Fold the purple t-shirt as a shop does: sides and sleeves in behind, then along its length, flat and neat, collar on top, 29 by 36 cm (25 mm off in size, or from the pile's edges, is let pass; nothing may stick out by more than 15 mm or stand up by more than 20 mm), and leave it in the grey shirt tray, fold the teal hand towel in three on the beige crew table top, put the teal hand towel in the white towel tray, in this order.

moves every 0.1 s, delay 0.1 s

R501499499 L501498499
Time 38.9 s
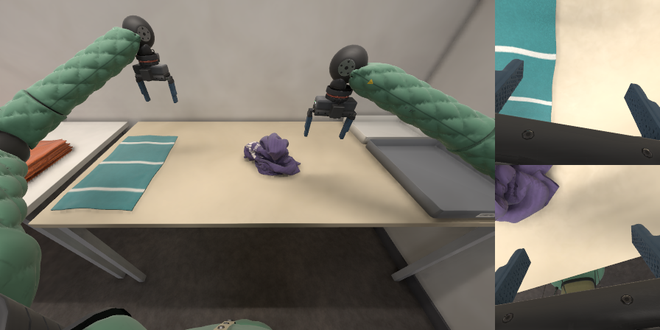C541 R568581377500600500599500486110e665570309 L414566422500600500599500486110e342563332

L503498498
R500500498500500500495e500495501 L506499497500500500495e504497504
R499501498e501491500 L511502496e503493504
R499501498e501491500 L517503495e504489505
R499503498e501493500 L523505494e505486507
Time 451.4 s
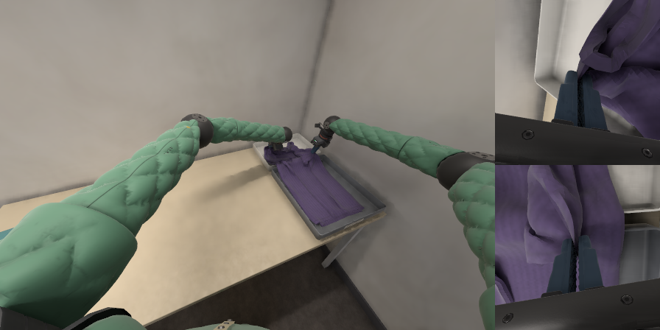C541 R604659456485597520587503549005e646579324 L539662479477575562527566430003e456573372

R503504499501500499508
R501499499
R500499499500500500507
R501499500
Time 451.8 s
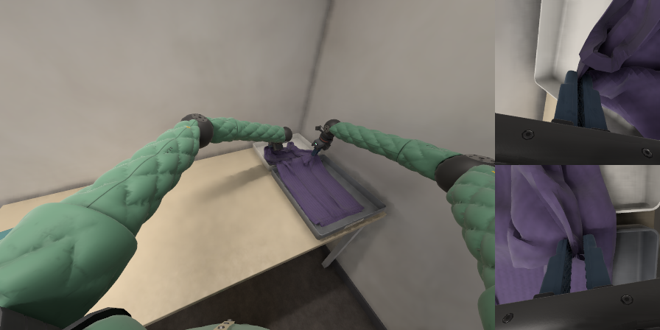C541 R606663456487597522587501549015e646580323 L539662479477575562527566430003e456573372

R501499500
R503498501500500499500
R505497501501500499503
R508496502501500498500
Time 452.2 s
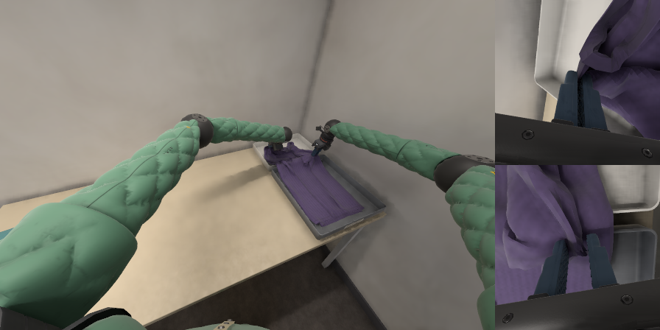C541 R607664457487597521587501549022e646581324 L539662479477575562527566430003e456573372

R510496502501500498500
hold
R501497500
R499497499
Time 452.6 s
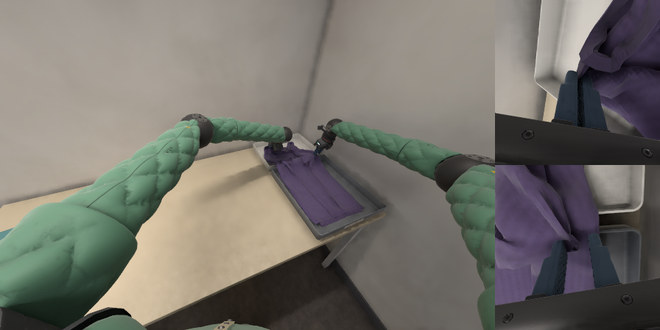C541 R611663458489597522587499549025e646580324 L539662479477575562527566430003e456573372

hold
hold
R501496500501500498504
R503494501501500497500
R501490502501497497500
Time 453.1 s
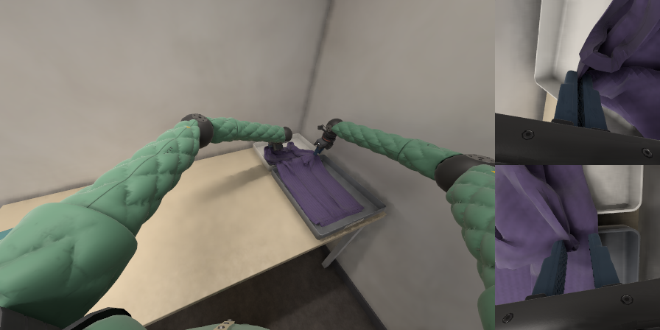C541 R611663458489597523587498549025e646580324 L539662479477575562527566430003e456573372

R497486502502494498500e488498510
R495479503503491498500
R494474505504489498503
R492472505504487497500
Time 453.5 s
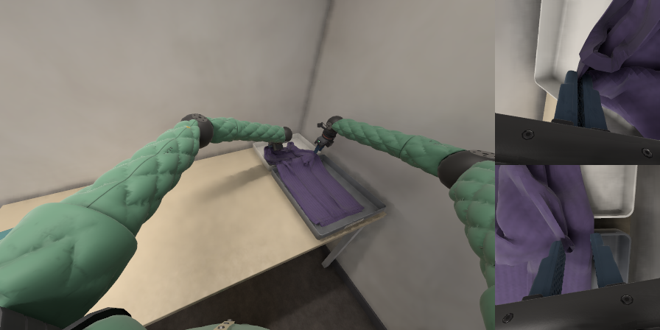C541 R611658459491596525583494555029e647576324 L539662479477575562527566430003e456573372

R491474505504486497500
R491478506504486497500
R491485506504487497503
R491491506504488497500
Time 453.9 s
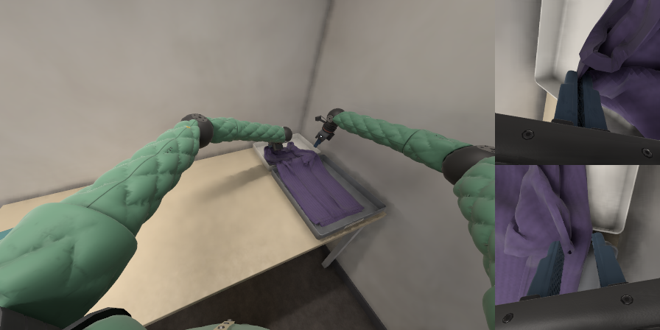C541 R608648462490595528571487570032e647573324 L539662479477575562527566430003e456573372

R492495506505488496500e485504512
R492497507506488495500
R492497507506487495500
R492498507506487495500
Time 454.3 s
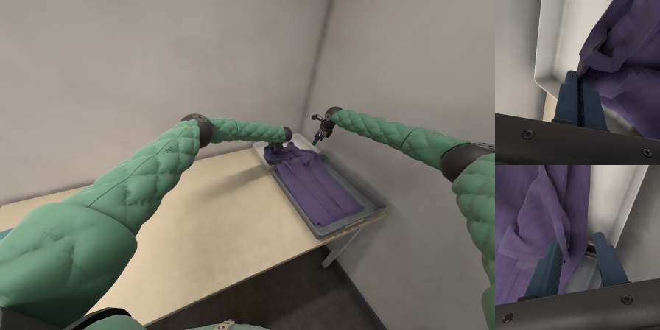C541 R605646465490594533556478580035e646572325 L539662479477575562527566430003e456573372

R491498508506486495500
R490498509507486495500
R490498509507485494505
R490498509507485494500
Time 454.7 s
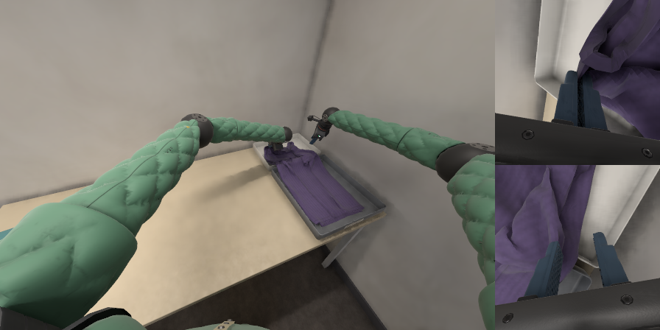C541 R602646469489592539538468587035e644573326 L539662479477575562527566430003e456573372

R490498509507486495500
R490498509507486495497e483507512
R490497508506486494500
R490497508506486494500
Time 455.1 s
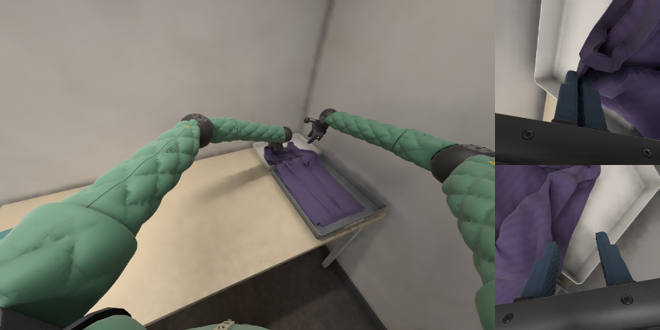C541 R598646473487588545516457589040e642574328 L539662479477575562527566430003e456573372

R490498508506486495500
R491498508506487496500
R491497507506488496500
R492498506506489496500
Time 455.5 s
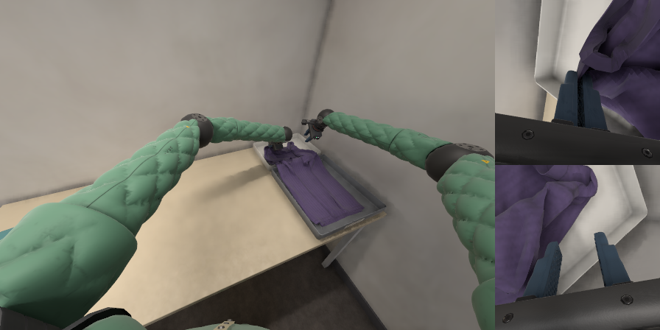C541 R595646477484586549496450586037e640575329 L539661479477575562527566430003e456573372

R492498506505490496505
R493498505504491496500
R493498504504492497500
R495498503503493497500
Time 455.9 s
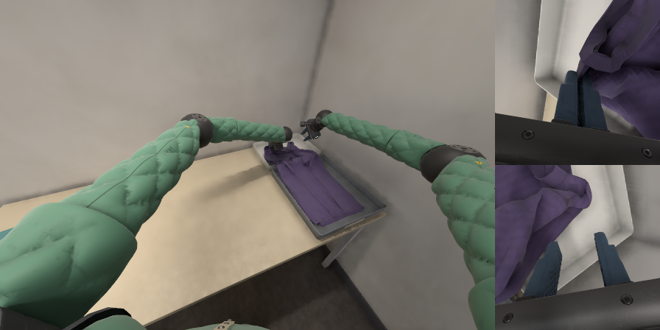C541 R592646480481583552480445581039e638577330 L539662479477575562527566430003e456573372

R496497503503495498500
R496497502502497498500
R497498500501498499500
hold
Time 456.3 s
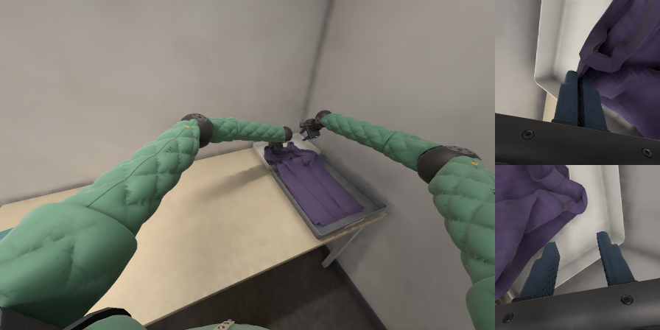C541 R591646482480582554472442577042e637578331 L539662479477575562527566430003e456573372

R498497499501499500503
R498497499
R499498498500500500500
R499498498500500500495
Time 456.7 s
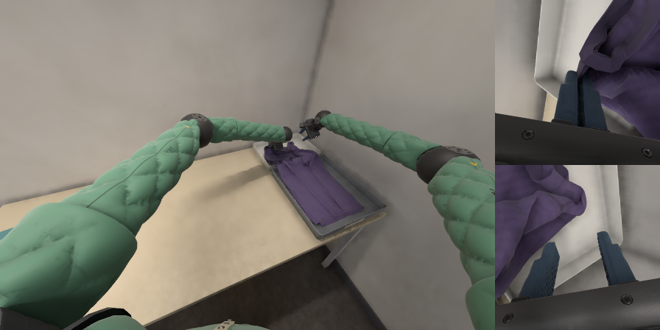C541 R590646482479581554471442576045e637579331 L539662479477575562527566430003e456573372

hold
hold
R499497499500500499506
hold
